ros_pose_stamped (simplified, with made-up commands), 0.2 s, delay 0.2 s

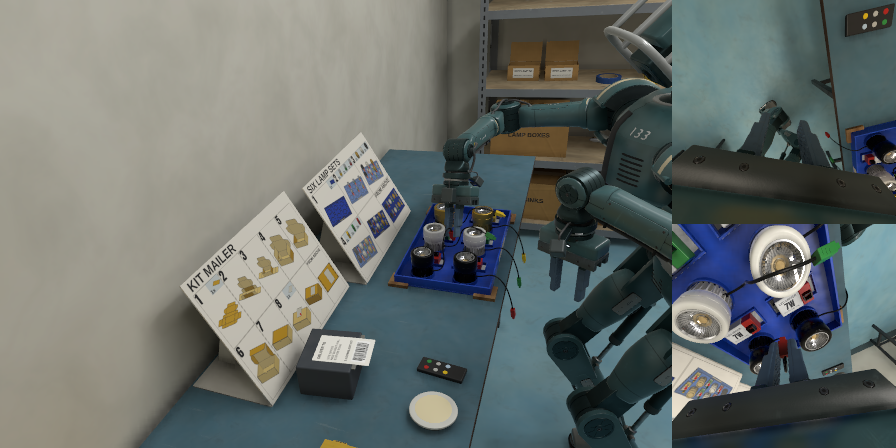R 500 -21 906, 9 40 -91, -85 50 14, 12. L 310 335 979, 0 0 -100, 70 -71 0, 39. Base. Camera 576 1215 1605, 16 -87 -47, -99 -13 -10
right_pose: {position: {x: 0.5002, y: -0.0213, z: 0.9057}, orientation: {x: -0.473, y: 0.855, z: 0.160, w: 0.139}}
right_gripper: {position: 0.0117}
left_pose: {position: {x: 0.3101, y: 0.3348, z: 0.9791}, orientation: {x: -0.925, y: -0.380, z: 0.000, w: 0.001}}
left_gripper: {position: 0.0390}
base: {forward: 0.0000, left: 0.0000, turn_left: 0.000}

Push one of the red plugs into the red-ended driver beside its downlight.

right_pose: {position: {x: 0.5165, y: -0.0330, z: 0.9021}, orientation: {x: -0.560, y: 0.780, z: 0.177, w: 0.214}}
right_gripper: {position: 0.0000}
left_pose: {position: {x: 0.3102, y: 0.3347, z: 0.9792}, orientation: {x: -0.925, y: -0.380, z: 0.000, w: 0.001}}
